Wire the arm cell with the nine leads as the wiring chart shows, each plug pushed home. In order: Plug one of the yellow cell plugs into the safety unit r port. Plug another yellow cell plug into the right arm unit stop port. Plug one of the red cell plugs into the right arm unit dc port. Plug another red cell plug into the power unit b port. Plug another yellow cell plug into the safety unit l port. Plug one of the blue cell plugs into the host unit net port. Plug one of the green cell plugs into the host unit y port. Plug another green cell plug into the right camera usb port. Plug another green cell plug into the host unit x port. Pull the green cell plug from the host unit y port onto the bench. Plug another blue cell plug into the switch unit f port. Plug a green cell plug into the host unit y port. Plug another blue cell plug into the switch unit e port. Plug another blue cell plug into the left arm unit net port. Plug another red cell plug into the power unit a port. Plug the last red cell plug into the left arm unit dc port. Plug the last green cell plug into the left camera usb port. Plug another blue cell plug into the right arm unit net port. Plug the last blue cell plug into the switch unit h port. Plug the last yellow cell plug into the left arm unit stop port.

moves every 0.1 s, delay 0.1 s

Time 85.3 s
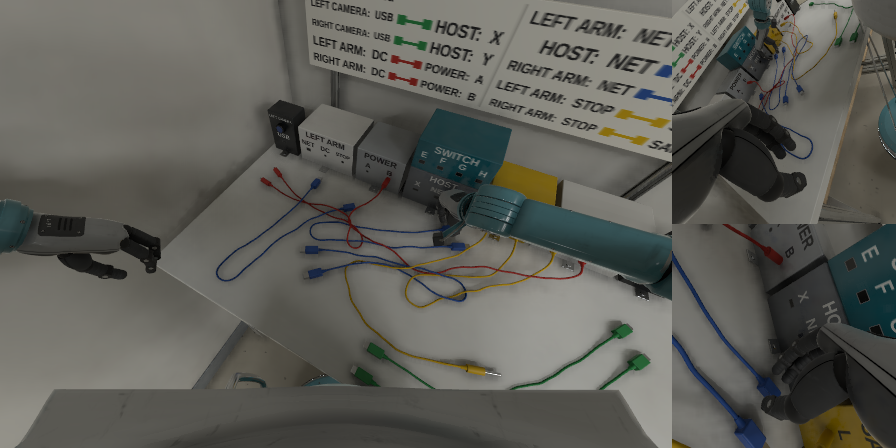C556 R568632338526597502489500599027t516525625i524568625m506568625e617570269 L418600296500600500409500459028t515475624i524432626m506432625e366522231 E500555

R500506500t499506500i500495500m500496500
hold
Rt500505500i500495500m500496500
Rt500505500i500494500m500496500
Rt500505500m500496501
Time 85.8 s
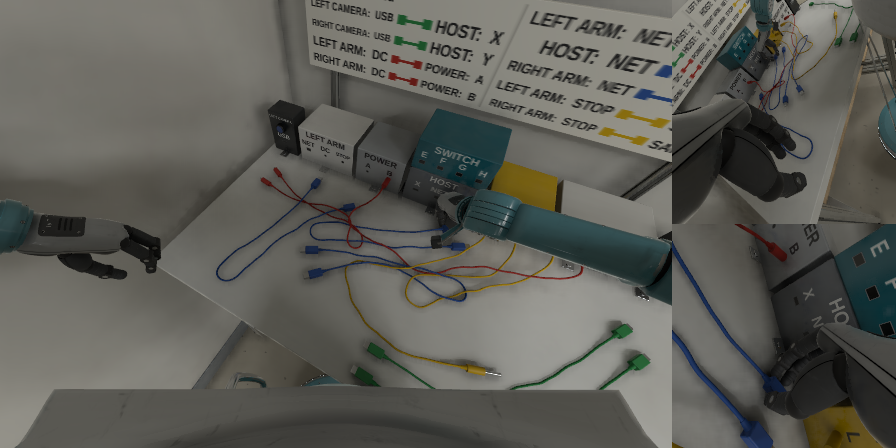C556 R568634339525597503489499599015t515532625i524562626m506562625e616572269 L418600296500600500409500459028t515475624i524432626m506432625e366522231 E500555

R501503498t500503500i500494500m500496501
Rt501505498i499496499m500499499
Rt502514495i498493497m500495497
Rt503523491i498489496m499491495
Rt503525490i498487495m499489495
hold
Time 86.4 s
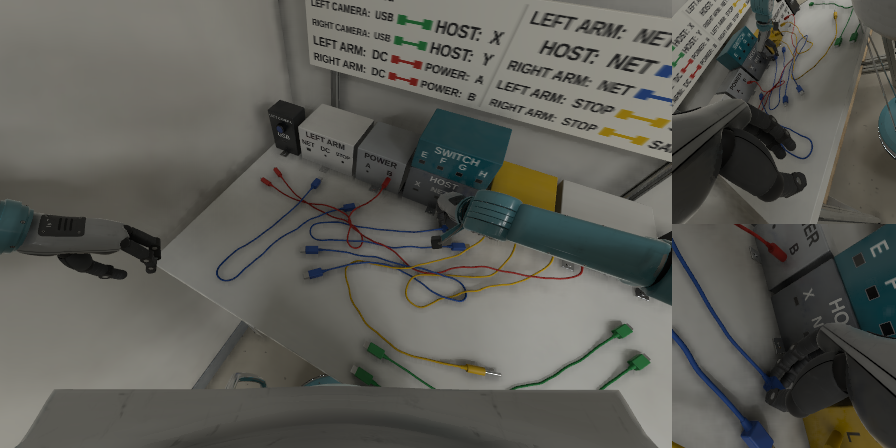C556 R568634339525597504489499599011t515535624i524561626m506561625e616572269 L418600296500600500409500459028t515475624i524432626m506432625e366522231 E500555

hold
hold
R495500498
R490497497
R485496498
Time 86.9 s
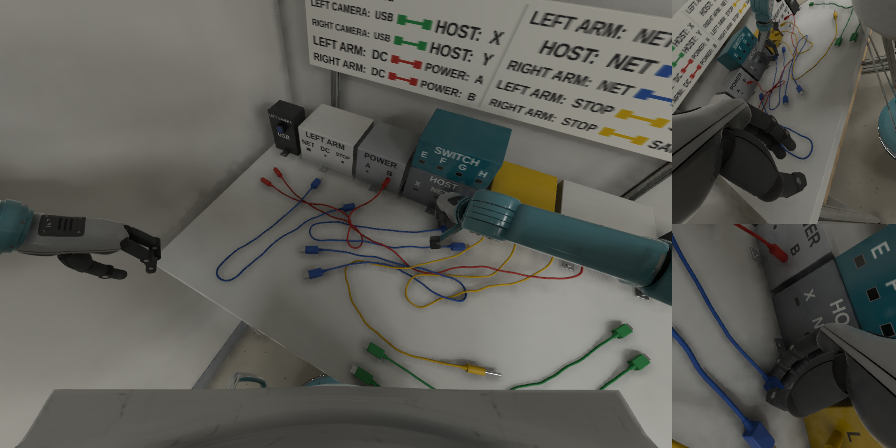C556 R566634338525597503489500599011t515535624i524560626m506561625e615572270 L418600296500600500409500459028t515475624i524432626m506432625e366522231 E500555

R485496498t502516494i498490496m500492496
R489490496t502516495i498490497
R494483495500498500500
R497481495500490500500i498491497
R497482496500481500500
